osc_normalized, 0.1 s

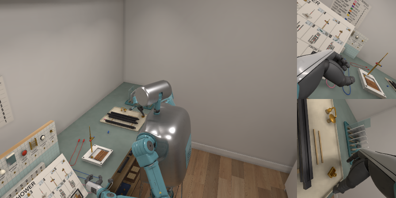R 396 -608 55, -41 -23 -88, 48 -88 0, 60, tips 16 -4 125, 15 97 126, 7 44 74. L 348 303 111, 36 -89 -26, -93 -38 0, 31, tips 15 -23 125, 21 -70 125, 4 -70 125. Base. Camera -210 1093 1125, 28 -85 -46, -94 -34 6

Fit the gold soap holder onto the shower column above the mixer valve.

[-0.013, -0.006, -0.014, -0.004, 0.011, -0.001, 0.04, 0.002, 0.019, -0.020, 0.000, -0.016, -0.020, 0.000, 0.000, 0.000, 0.000, 0.000, 0.000, 0.000, 0.000, 0.000, 0.35, 0.000, 0.000, 0.000, 0.000, 0.000, 0.000, 0.000, 0.000, 0.000, 0.000, 0.000, 0.000]
